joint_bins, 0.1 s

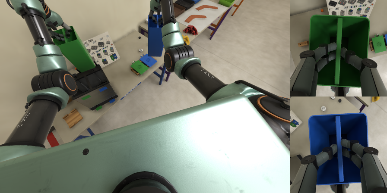R joints 64 0 64 -10 -105 104, 735 -270 575, 39 -16 -91, -31 -95 3, 4, tips 0 -9 145, 12 12 146, -12 12 146. L joints 64 0 64 -6 -104 99, 737 266 574, 39 10 -91, 22 -98 -2, 4, tips 0 10 145, 12 -11 146, -12 -11 147. Torso joints 944. Base. Camera 115 -15 922, 40 -12 -91, -27 -96 0

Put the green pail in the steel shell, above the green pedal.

128 129 127 129 129 128 0 128 128 128 128 128 128 128 128 128 129 127 126 127 129 128 0 128 128 128 128 128 128 128 128 128 128 112 136 130
